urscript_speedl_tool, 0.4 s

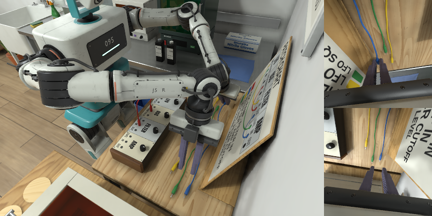R 53 522 297, -12 96 -25, 89 -1 -46, 26. L 261 601 660, 36 84 40, -80 5 60, 10. Base. Camera 657, -3 69 72, 100 4 0

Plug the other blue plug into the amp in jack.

speedl(in_tool([0.006, 0.002, 0.020, -0.02, -0.13, -0.04]), a=5) # right
rq_move(203) # right
speedl(in_tool([0.006, 0.008, -0.050, 0.03, 0.45, -0.26]), a=5) # left
rq_move(255) # left
set_base([0.000, 0.000, 0.000])
